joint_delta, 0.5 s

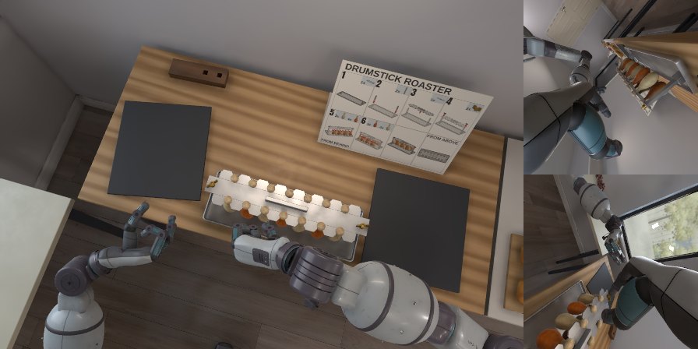R joints 86 40 -64 132 69 -61 -33, 544 66 272, 57 19 -80, -31 95 0, 18, tips 21 31 153, 23 85 155, 9 54 93. L joints -3 20 29 130 116 -54 -166, 512 318 231, 95 -16 25, 16 99 1, 36, tips 22 -19 153, 21 -97 155, 8 -55 93. Torso joints 507. Base. Camera 418 12 1216, 27 8 -96, 28 -96 0

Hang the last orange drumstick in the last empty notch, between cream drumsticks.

R501501501503504497502499t500499500i500500500m500500500 L500500500500500501500499t500500500i499500500m500501499 B500500500
